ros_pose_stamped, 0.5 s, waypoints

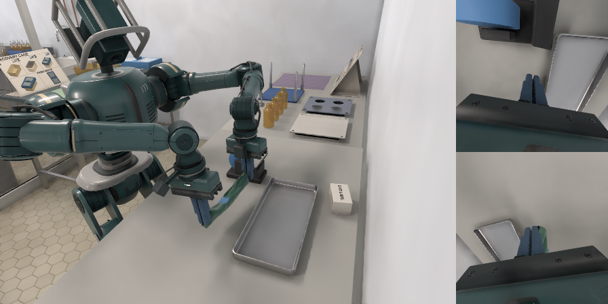R 533 -118 974, 15 3 -99, -97 -19 -16, 2. L 491 119 955, 6 0 -100, 99 11 6, 3. Base. Camera 933 -485 1440, -57 67 -48, 77 63 -5
right_pose: {position: {x: 0.5326, y: -0.1180, z: 0.9743}, orientation: {x: -0.771, y: 0.632, z: -0.048, w: 0.062}}
right_gripper: {position: 0.0020}
left_pose: {position: {x: 0.4912, y: 0.1186, z: 0.9546}, orientation: {x: 0.665, y: 0.746, z: 0.022, w: 0.021}}
left_gripper: {position: 0.0029}
base: {forward: 0.0000, left: 0.0000, turn_left: 0.000}

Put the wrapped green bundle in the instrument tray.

right_pose: {position: {x: 0.6524, y: -0.0554, z: 0.9691}, orientation: {x: -0.790, y: 0.596, z: -0.086, w: 0.115}}
right_gripper: {position: 0.0054}
left_pose: {position: {x: 0.5920, y: 0.1764, z: 0.9515}, orientation: {x: 0.632, y: 0.773, z: 0.042, w: 0.035}}
left_gripper: {position: 0.0058}
